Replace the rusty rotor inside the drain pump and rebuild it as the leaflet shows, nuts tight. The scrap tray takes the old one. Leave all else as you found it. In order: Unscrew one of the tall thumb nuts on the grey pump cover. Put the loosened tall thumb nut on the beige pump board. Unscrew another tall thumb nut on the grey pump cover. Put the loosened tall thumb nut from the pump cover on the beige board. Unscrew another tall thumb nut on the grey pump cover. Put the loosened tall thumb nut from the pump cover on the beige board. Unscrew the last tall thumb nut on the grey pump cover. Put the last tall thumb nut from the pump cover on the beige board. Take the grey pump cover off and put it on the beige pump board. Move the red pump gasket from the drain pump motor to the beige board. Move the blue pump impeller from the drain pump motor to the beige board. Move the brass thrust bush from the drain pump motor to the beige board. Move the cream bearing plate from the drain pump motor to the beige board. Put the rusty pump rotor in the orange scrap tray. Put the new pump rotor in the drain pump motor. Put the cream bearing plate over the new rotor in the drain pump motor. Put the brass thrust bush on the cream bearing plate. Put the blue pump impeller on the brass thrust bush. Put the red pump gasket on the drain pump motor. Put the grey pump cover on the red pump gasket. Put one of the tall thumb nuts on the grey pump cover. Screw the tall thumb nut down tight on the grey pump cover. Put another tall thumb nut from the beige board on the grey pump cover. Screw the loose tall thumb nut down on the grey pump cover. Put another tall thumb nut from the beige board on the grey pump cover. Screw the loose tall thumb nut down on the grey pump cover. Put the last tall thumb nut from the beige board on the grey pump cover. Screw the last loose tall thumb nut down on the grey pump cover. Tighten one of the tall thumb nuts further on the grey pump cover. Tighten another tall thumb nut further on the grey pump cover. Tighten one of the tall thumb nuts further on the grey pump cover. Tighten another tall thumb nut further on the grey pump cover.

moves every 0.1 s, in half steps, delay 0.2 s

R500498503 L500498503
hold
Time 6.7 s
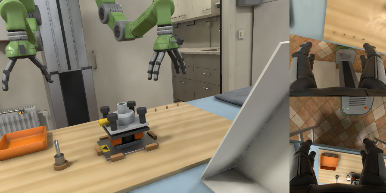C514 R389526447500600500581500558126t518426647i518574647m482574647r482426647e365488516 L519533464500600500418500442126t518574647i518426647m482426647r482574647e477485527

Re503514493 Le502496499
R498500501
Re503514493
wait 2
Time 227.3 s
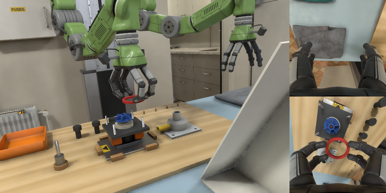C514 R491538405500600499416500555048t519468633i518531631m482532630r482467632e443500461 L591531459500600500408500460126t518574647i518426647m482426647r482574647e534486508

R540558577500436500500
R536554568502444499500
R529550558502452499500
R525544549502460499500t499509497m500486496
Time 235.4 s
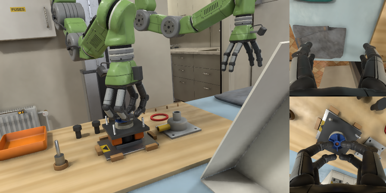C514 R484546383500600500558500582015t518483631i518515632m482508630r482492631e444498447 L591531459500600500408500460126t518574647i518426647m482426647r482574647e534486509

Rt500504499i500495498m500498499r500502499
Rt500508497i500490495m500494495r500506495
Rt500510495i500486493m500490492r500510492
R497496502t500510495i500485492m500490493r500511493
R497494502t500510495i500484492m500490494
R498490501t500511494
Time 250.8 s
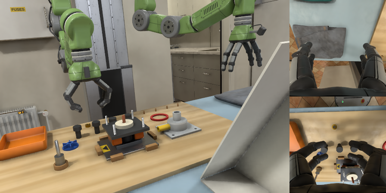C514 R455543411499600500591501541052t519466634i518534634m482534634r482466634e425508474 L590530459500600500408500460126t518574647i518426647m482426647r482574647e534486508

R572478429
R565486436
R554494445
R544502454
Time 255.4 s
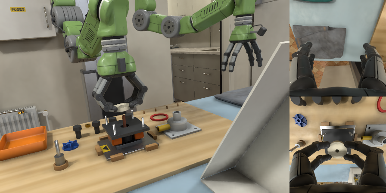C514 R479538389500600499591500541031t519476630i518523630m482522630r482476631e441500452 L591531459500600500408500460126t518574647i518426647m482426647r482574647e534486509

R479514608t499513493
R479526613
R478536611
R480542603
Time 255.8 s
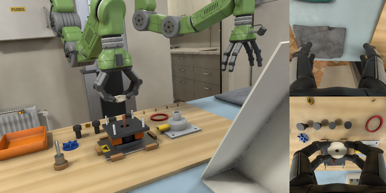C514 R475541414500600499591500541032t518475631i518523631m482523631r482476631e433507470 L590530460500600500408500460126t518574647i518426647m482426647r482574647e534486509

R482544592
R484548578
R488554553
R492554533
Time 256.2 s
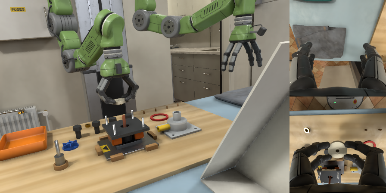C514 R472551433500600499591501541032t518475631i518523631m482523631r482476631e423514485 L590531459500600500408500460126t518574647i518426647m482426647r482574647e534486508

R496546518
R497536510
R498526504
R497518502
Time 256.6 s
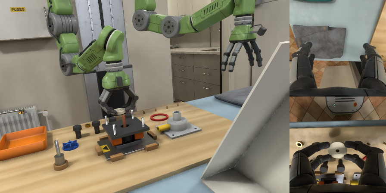C514 R471560436500600500591501541032t518475631i518523631m482523631r482476631e419516489 L590531459500600500408500460126t518574647i518426647m482426647r482574647e534486508

R497512502
R496510501
R497506500m500479488r500522488
hold
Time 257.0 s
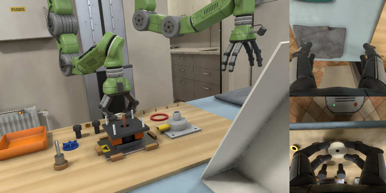C514 R471564436500600500591500541032t518475631i518523631m482523631r482476631e418516490 L590530459500600500408500460126t518574647i518426647m482426647r482574647e534486508

R498502501
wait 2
Rt500508496i500486494m500486494r500514494
Rt500501499i500497499m500497499r500503499
Rt500499500i500501500m500501500r500499500
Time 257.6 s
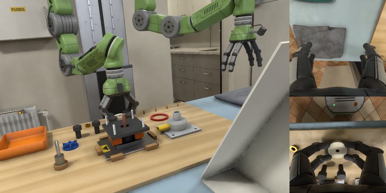C514 R471564436500600500591500541032t518475630i518523631m482523631r482476631e418516490 L590531459500600500408500460126t518574647i518426647m482426647r482574647e534486508

Rt500498500i500502500m500502500r500498500
Rt500497500i500503500m500503500r500497500
Rt500497500i500503500m500503500r500497500
Rt500494501i500509500m500509500r500492500
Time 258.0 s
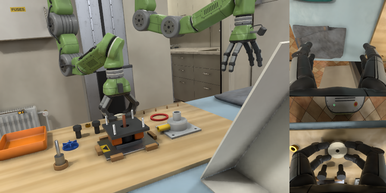C514 R471564436500600500591500541036t518473630i518525631m482524631r482475631e418517490 L591531459500600500408500460126t518574647i518426647m482426647r482574647e534486508

Rt500493504i500509503m500509503r500492503
hold
hold
hold
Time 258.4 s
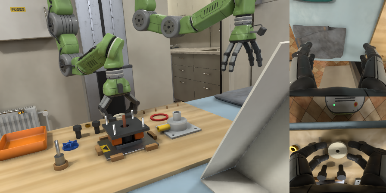C514 R471564436500600500591500541052t518466633i518534633m482533633r482467633e418517490 L590530459500600500408500460126t518574647i518426647m482426647r482574647e534486508

R497498500
hold
R498496501
R498492501
R498484501
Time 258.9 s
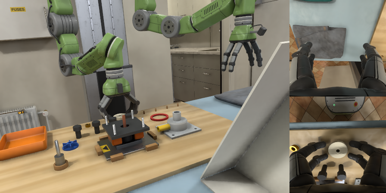C514 R471564436500600500591500541053t518465634i518534634m482534634r482466634e418516490 L590531459500600500408500460126t518574647i518426647m482426647r482574647e534486508

R498478501
R498472501
R499462498
R500452493500498500500
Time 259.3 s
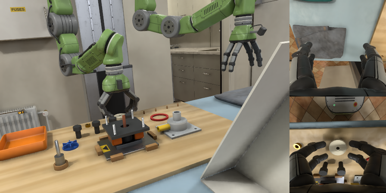C514 R471559436500600500591500541053t518465634i518534634m482534634r482466634e419516489 L590531459500600500408500460126t518574647i518426647m482426647r482574647e534486508

R505448477500494500500
R512448445501486502500
R518450418501480502500
R521450402500476500500
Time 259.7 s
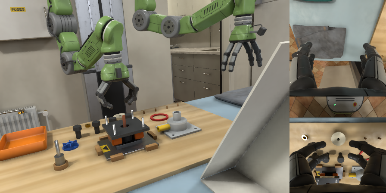C514 R472548429500600500589500546053t518465634i518534634m482534634r482466634e424513483 L590530460500600500408500460126t518574647i518426647m482426647r482574647e534486508

R524456395500472500500
R525464394500472500500
R524474399499474498500
R521484409497476500500
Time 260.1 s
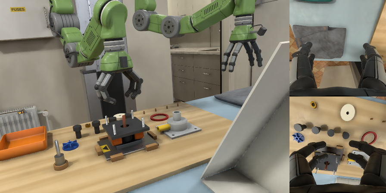C514 R478539407499600501578500562053t518465634i518534634m482534634r482466634e436504465 L591531459500600500408500460126t518574647i518426647m482426647r482574647e534486508

R518492421497478500500
R515498431496482498500
R511502446496486498500
R507506465496490498500
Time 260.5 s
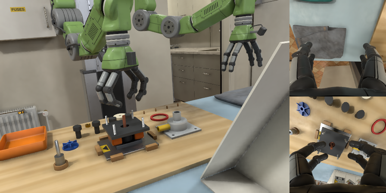C514 R482537388499600501567500574053t518465634i518534634m482534634r482466634e443497450 L591531459500600500408500460126t518574647i518426647m482426647r482574647e534486509

R503510480497494500500
R501506494499498498500
hold
hold
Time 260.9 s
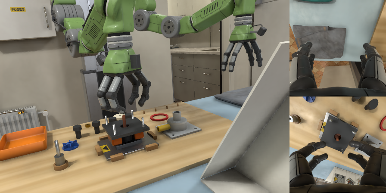C514 R484539382499600501563500578053t518465634i518534634m482534634r482466634e445495446 L591530459500600500408500460126t518574647i518426647m482426647r482574647e534486509

hold
R498500501t501506497i500496497m500496497r500504497
R498504501t501511497i500490497m500491497r500510497
R498514501t500512497i500488497m500489497r500512497
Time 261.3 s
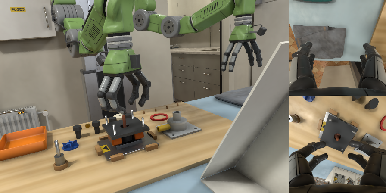C514 R484539382500600500563500578052t518466634i518534633m482534634r482466633e445496446 L590531459500600500408500460126t518574647i518426647m482426647r482574647e534486509

R498522501i500490499m500491499r500510499
R497524502t500505499m500494499
R497522502t500505500i500495500m500494500r500505500
R498518501t500501499i500497498m500496498r500503498
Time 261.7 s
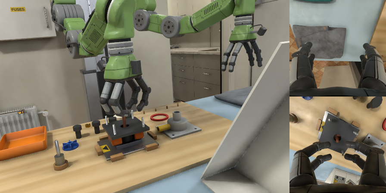C514 R484543382500600500563500578028t518478631i518522631m482523631r482478631e444497447 L591531459500600500408500460126t518574647i518426647m482426647r482574647e534486509

R498514501t500507496i500487493m500487493r500513493
R497510502t500501500i500498500m500498500r500502500
R497506502t500503499i500494498m500493498r500506498
Rt500508496i500487494m500487494r500513494
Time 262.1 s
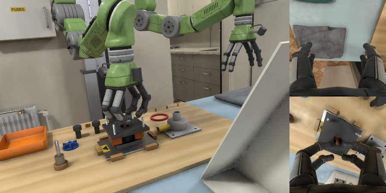C514 R484547382500600500563500578014t518484628i518513627m482513627r482487627e444498447 L590531459500600500408500460126t518574647i518426647m482426647r482574647e534486509

Rt500499501i500503502m500503502r500497502
Rr500493504
Rt500494504i500511506
Ri500506502
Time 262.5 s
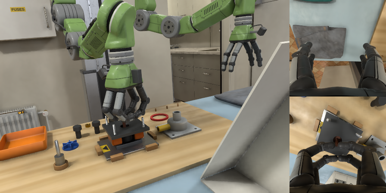C514 R484547382500600500563500578013t518484629i518513629m482513629r482487628e444498447 L590531459500600500408500460126t518574647i518426647m482426647r482574647e534486509

Rt500506501i500496501m500496501r500504501
R496498501t500508500i500495500m500495500r500505500
R494498502i500495500m500495500r500505500
Rt500505500i500494500m500495500r500506500
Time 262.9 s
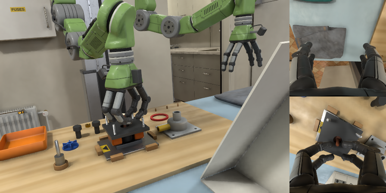C514 R484547382500600500563500578012t518487631i518515631m482514631r482486631e444498447 L591531459500600500408500460126t518574647i518426647m482426647r482574647e534486509

Rt500503500i500495500m500495500r500505500
Rt500503500i500495500m500495500r500505500
Rt500498499i500500499m500495499r500506499
R498500501t500502498i500495497m500497498r500504498
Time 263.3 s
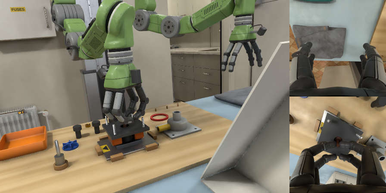C514 R483547382500600500563500578004t518491632i518511632m482508631r482491631e444498447 L590530459500600500408500460126t518574647i518426647m482426647r482574647e534486509

Rt500508494i500486491m500489492r500512492
Rt500515490i500478485m500481485r500519485
Rt500516489i500477483m500479484r500520484
Ri500476483m500479485r500520485
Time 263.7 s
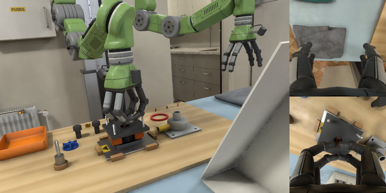C514 R483548382500600500563500578003t518491630i518510630m482506629r482495629e444498447 L591531459500600500408500460126t518574647i518426647m482426647r482574647e534486509

Rt500513491i500479486m500483489r500517488
Rt500509494i500484491m500488493r500512493
Rt500507495i500487493m500491495r500509495
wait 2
R498496501
R498492501
R498488501
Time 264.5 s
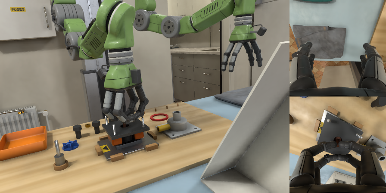C514 R483547382500600500563500578002t518491631i518510631m482505629r482495629e444498447 L591531459500600500408500460126t518574647i518426647m482426647r482574647e534486509

R497484502
R497480502
R498474501t500509495i500486492m500490494r500510494
R498468501t500510494i500484490m500488492r500513492
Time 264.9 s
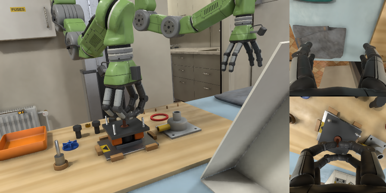C514 R483544382500600500563500578002t518491631i518510631m482505629r482495629e444497447 L591531459500600500408500460126t518574647i518426647m482426647r482574647e534486509

R498464501t500512492i500482488m500485490r500515490
R497462502t500513491i500479486m500483489r500517488
R494458502t500515489i500477483m500481486r500519485
R485452503t500516488i500475481m500479484r500521484
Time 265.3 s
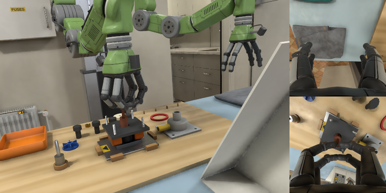C514 R483537382500600500563500578002t518491631i518510631m482505629r482495629e444495446 L591531459500600500408500460126t518574647i518426647m482426647r482574647e534486509

R469450505
R434468510
R398488516
R381502519
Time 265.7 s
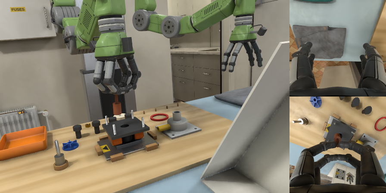C514 R473528384500600499563500578002t518491631i518510631m482505629r482495629e441493447 L591531459500600500408500460126t518574647i518426647m482426647r482574647e534486509

R375508518
R375516518
R376524519
R378528518
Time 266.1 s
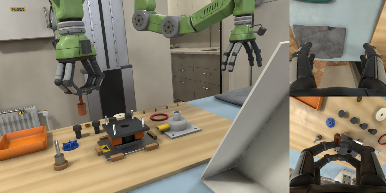C514 R446530387501600499563500578002t518491631i518510631m482505629r482495629e428495456 L590530459500600500408500460126t518574647i518426647m482426647r482574647e534486509

R382528517
R391526516
R403524515
R419520513
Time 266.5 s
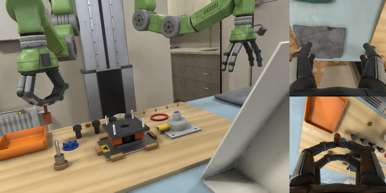C514 R425535390501600500563500578002t518491631i518510631m482505629r482495629e419499463 L590530459500600500408500460126t518574647i518426647m482426647r482574647e534486508

R434514510
R450510509
R464508508
R482504506
